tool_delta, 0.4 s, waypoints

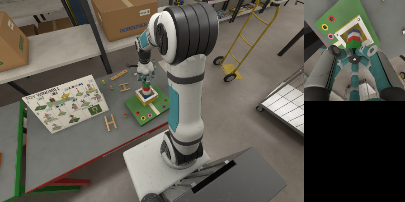R -39 613 575, 1 100 0, 79 0 61, 23, tips 0 -18 146, 18 -7 146, 13 15 146, -10 17 146, -16 -8 147. Base. Camera 888, 0 83 55, 100 0 0

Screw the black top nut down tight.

R500500500500500501503t500498500i501500500m500502500r499501500l498500500 B500500500
